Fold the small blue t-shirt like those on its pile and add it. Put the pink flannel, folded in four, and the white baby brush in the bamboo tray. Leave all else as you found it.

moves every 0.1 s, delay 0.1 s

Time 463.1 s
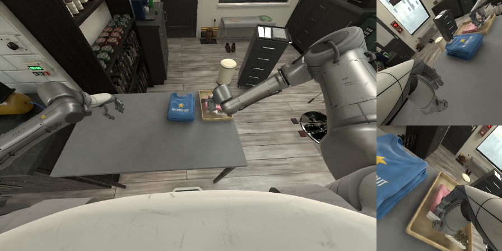C558 R540660382500599487501513599009t516536634i525562635m507561635r489560631e602548334 L414628350501600500454500411035t514474634i525423635m506423636r489423631e356586252

R502510497502501500500t500518494r500498499
R501510498502500500500t500518494
R500509498503500501500t502518494i498489496
R501508498t502518494
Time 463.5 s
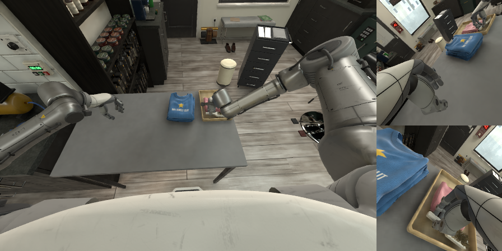C558 R540665381500600490502510599009t516536634i525562635m507561635r488560631e602553334 L414628350501600500454500411035t514474634i525423635m506423636r489423631e356586252

R502507498502500500500t502518494
R501505499t502518494
Rt502518494m500495498
R501501499t502518494
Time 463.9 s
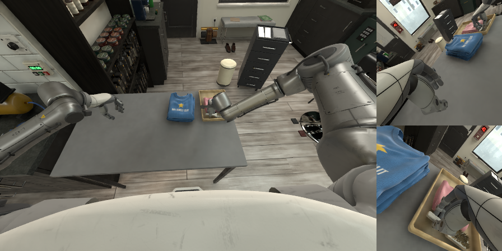C558 R540667381500600493502507600009t516536634i525562635m507561635r488560631e603557333 L414628350500600500454500411035t514474634i525423635m506423636r489423631e356586252

Rt502518494
Rt502518494
Rt502518494
Rt502516495i499491497m499496498r501500500
R501500500t501508497i500497498m499501499r500504500
Rt500499500i500504500m500506500r500505500
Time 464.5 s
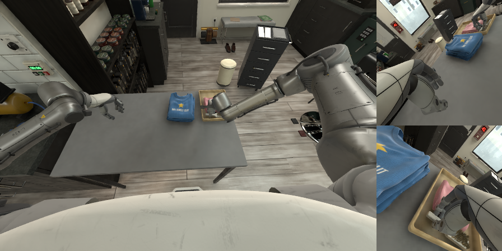C558 R540668381500600493502507600009t516536634i525562635m507561635r488560631e603557333 L414628350501600500454500411035t514474634i525423635m506423636r489423631e356586253

Rt499496500i500507500m500507500r500505500
Rt499495500i500506500m500506500r500507501
Rm500505500
R501498500t500499500i500501500
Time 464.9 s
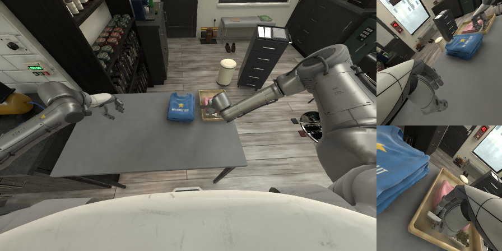C558 R540668382500600493502507600019t516533634i525568635m506568635r489566631e603558333 L414628350501600500454500411035t514474634i525423635m506423636r489423631e356586253

R501495500r500501500
R500491499e498492502
R500487499m500500501e500489501
R501484499m500499500e500487501
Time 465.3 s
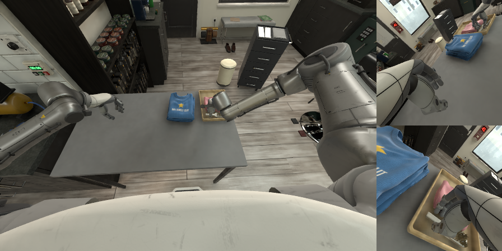C558 R540666382500600493502507600022t515532634i525569635m506571635r489569631e603556333 L414627350500600500454500411035t514474634i525423635m506423636r489423631e356586252

R501482499m500498500e500487501
R501481499501499500500e501487501
R501481498501498500500e503486500
R502481497501498500500
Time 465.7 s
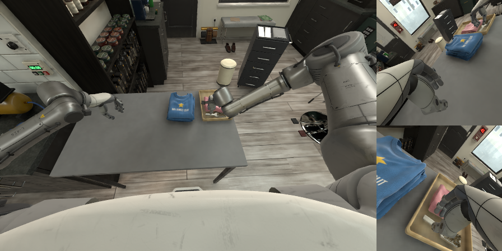C558 R540658382500600493501507600021t516532634i525569635m506569635r489570631e604549333 L414627350501600500454500411035t514474634i525423635m506423636r489423631e356585253

R503481496501497500500
R504482495502497500500
R503483495501497500500
R503487495501498500500
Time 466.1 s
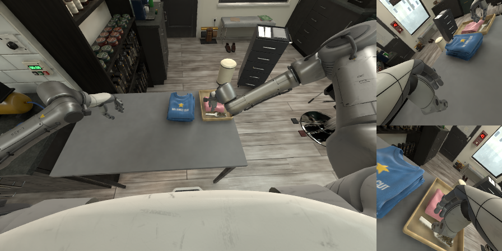C558 R541651381500600495497505600021t516532634i525569635m506569635r489570631e607544331 L414627350501600500454500411035t514474634i525423635m506423636r489423631e356585253

R503490496
R502493497
R501496499500499500500
R501499499
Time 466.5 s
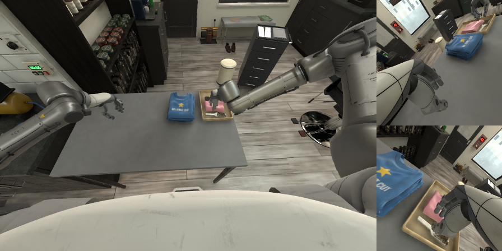C558 R542646379500600496496504600021t516532634i525569635m506569635r489570631e610541330 L414627350501600500454500411035t514474634i525423635m506423636r489423631e356585253

hold
hold
hold
R504494495500498500500t500498500i500502500m500502500r500502500e503494498
R508488491501496501500t499495500i500505500m500506500r500506500e510490493
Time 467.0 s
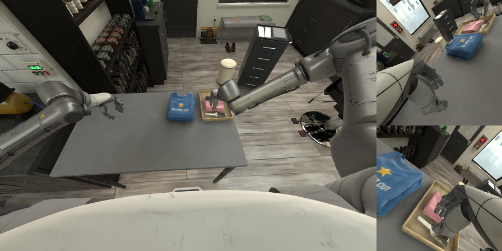C558 R542646379500600496495504600021t516532634i525569635m506569635r489570631e610541330 L414627350500600500454500411035t514474634i525423635m506423636r489423631e356585253

R514482485501493501500t499492500i500509500m500509500r500509500e518484487
R520478481501491500500t498490500i500510500m500510500r500510500
R524474478502489500500t498489500i500511500m500511500r500510500
R527475476501488501500i500508500r500508500e537487467
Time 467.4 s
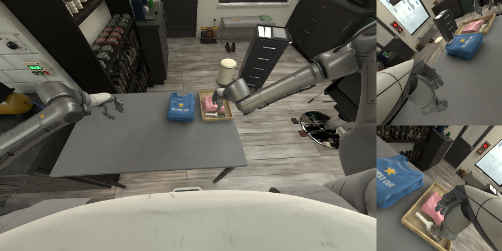C558 R546641375500600498487502599034t514526634i525576635m506576635r489577632e617535324 L414627350501600500454500411035t514474634i525423635m506423636r489423631e356585252

R529477476501488501500t499495500e539491462
R531479476500487500500
R533481476500487500500
R533482478500488500500e531490456
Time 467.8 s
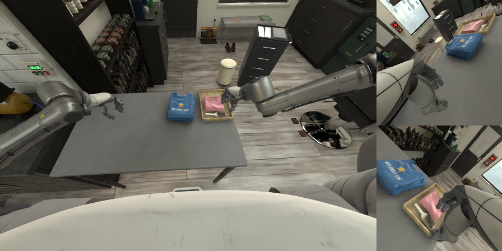C558 R558630365500600500468500595053t513516634i525586635m506585635r489586631e633529309 L414627350501600500454500411035t514474634i525423635m506423636r489423631e356585253

R533486479499489500500
R531489481499490500500
R525492486499492501500e515495470
R518495490499495500500
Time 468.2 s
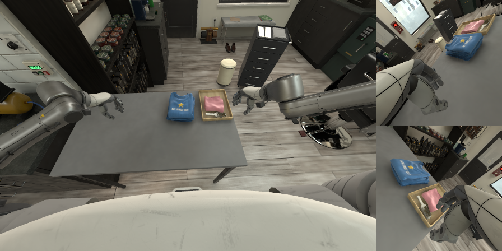C558 R572624356500600500453500588054t513516634i525586635m506585635r489586631e644525291 L414627350501600500454500411035t514474634i525423635m506423636r489423631e356585253

R510497495500498500500
R503498498500499500500
hold
hold
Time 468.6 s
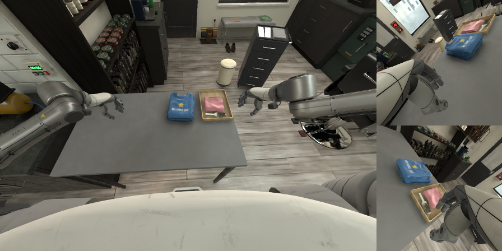C558 R577623354500600500449500586054t513516634i525586635m506585635r489586631e647524285 L414627350500600500454500411035t514474634i525423635m506423636r489423631e356586253

hold
hold
hold
hold
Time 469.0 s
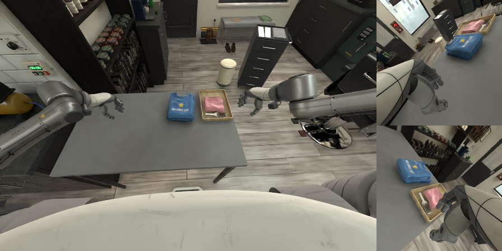C558 R577623354500600500449500586054t513516634i525586635m506585635r489586631e647524285 L414627350500600500454500411035t514474634i525423635m506423636r489423631e356586253

hold
hold
hold
hold
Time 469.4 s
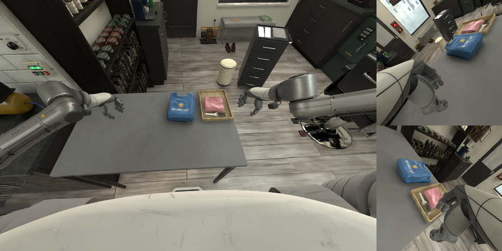C558 R577623354500600500449500586054t513516634i525586635m506585635r489586631e647524285 L414627350500600500454500411035t514474634i525423635m506423636r489423631e356586253

done
